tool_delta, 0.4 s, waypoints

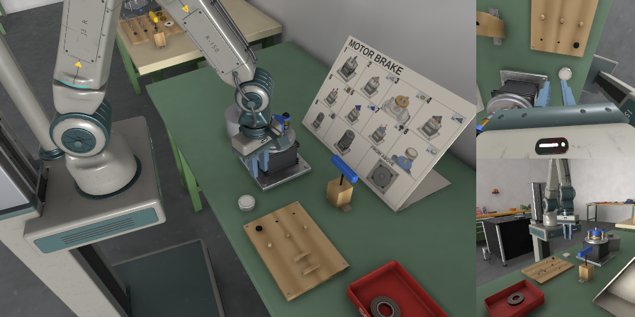R 1 605 581, 0 100 0, -77 0 -64, 21. Base. Camera 737, -6 70 72, 100 8 0

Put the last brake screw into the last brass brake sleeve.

R549546558500500416500 B500500500
